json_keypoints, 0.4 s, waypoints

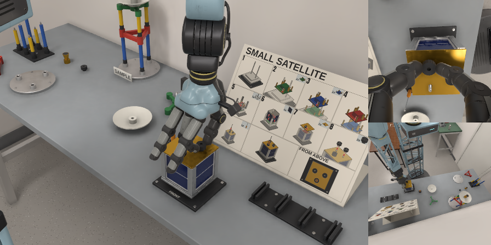R 394 -342 154, 0 0 -100, -92 38 0, 19, tips 0 -23 176, 30 122 159, 0 19 178, -30 120 161. Base. Camera -328 -623 774, 74 33 -59, 41 -91 0
{"arm": {"points": [394.0, -342.2, 273.9, 412.2, -349.2, 153.9, 376.5, -334.4, 153.8], "thumb": [0.0, -23.2, 175.9], "index": [30.3, 121.7, 159.4], "middle": [0.0, 18.8, 177.5], "ring": [-30.3, 119.7, 161.5]}, "base": [0.0, 0.0, 0.000]}

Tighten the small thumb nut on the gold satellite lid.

{"arm": {"points": [395.5, -340.4, 273.4, 399.2, -351.3, 153.4, 391.7, -329.6, 153.4], "thumb": [0.0, -0.2, 166.1], "index": [30.3, 109.7, 168.8], "middle": [0.0, -12.5, 162.4], "ring": [-30.3, 109.0, 169.5]}}
